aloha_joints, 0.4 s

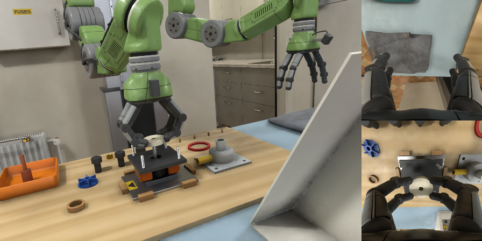R joints -7 24 12 75 122 145 39, 571 -136 99, 0 0 -100, 0 100 0, 30, tips 19 -24 130, 18 22 130, -18 23 130, -18 -25 131. L joints 25 -8 70 50 122 145 -173, 478 386 153, 0 0 -100, 0 -100 0, 126, tips 18 74 147, 18 -74 147, -18 -74 147, -18 74 147. Torso joints 807. Base. Camera 1091 -290 280, -89 38 -25, 41 91 -9
[0.444, -0.146, 1.221, 0.868, 2.136, 2.528, -3.021, 1.00, 0.018, 0.074, 0.147, 0.018, -0.074, 0.147, -0.018, -0.074, 0.147, -0.018, 0.074, 0.147, -0.125, 0.412, 0.218, 1.314, 2.132, 2.531, 0.688, 0.24, 0.019, -0.024, 0.130, 0.018, 0.022, 0.130, -0.018, 0.023, 0.130, -0.018, -0.025, 0.131, 0.807, 0.000, 0.000, 0.000]

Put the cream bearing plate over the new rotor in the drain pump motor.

[0.444, -0.146, 1.221, 0.868, 2.135, 2.528, -3.021, 1.00, 0.018, 0.074, 0.147, 0.018, -0.074, 0.147, -0.018, -0.074, 0.147, -0.018, 0.074, 0.147, -0.126, 0.418, 0.174, 1.312, 2.197, 2.447, 0.753, 0.12, 0.019, -0.013, 0.124, 0.019, 0.003, 0.120, -0.017, 0.003, 0.119, -0.017, -0.002, 0.118, 0.807, 0.000, 0.000, 0.000]
